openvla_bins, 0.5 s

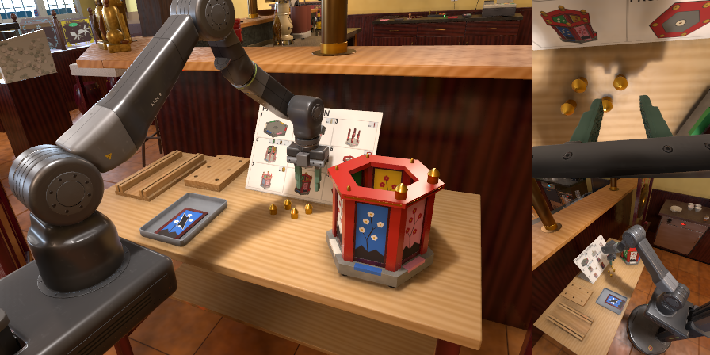R 123 22 1107, 6 90 44, 89 14 -43, 44. Base. Camera 610, -7 -90 -44

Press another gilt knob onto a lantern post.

129 152 142 128 128 128 103 128 128 128
